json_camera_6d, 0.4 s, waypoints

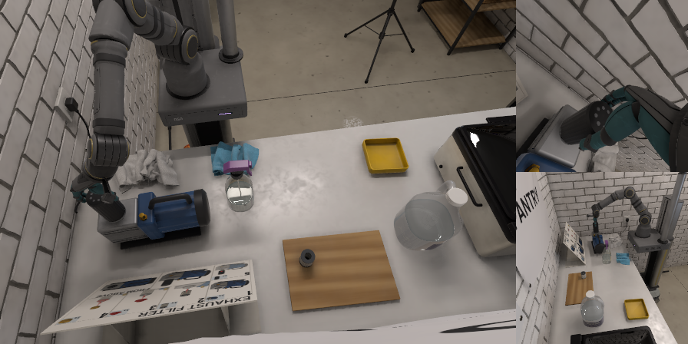R -399 65 773, 3 52 86, -100 1 3, 68, tips 13 -1 105, 18 79 106, 3 80 106. Base. Camera 923, -2 -51 -86
{"arm": {"position": [-0.399, 0.065, 0.773], "rotation": [-0.005, 0.857, -0.516, -1.000, 0.011, 0.028], "gripper": 0.068, "thumb": [0.013, -0.001, 0.105], "index": [0.018, 0.079, 0.106], "middle": [0.003, 0.080, 0.106]}, "base": [0.000, 0.000, 0.000]}

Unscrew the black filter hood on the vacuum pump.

{"arm": {"position": [-0.398, 0.065, 0.773], "rotation": [-0.477, 0.762, -0.438, -0.879, -0.404, 0.253], "gripper": 0.060, "thumb": [0.013, 0.003, 0.105], "index": [0.018, 0.075, 0.106], "middle": [0.003, 0.076, 0.106]}, "base": [0.001, 0.000, 0.000]}
